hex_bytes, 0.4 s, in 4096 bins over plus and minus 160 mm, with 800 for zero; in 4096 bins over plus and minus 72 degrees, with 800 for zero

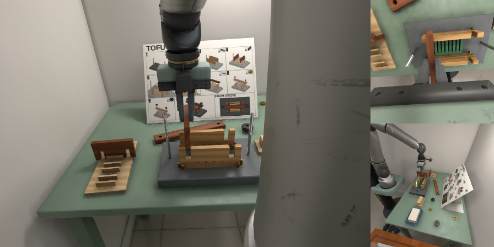R -11 236 446, 0 100 0, 100 0 0, 11. Base. Camera 1156, -3 50 87, 100 6 0

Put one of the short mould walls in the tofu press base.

7FA7F582B800800800FED800800800
